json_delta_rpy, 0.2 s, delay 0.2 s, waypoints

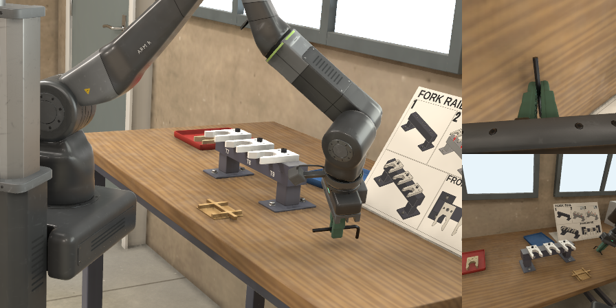R 154 -548 29, 43 7 -90, 81 41 42, 5. Base. Camera -1254 -716 529, 93 26 -25, 28 -96 6

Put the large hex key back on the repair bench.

{"arm": {"position": {"x": 0.8, "y": 1.8, "z": -4.6}, "rotation": {"roll": 0.0, "pitch": 0.1, "yaw": 0.2}, "grip": 0.00}}
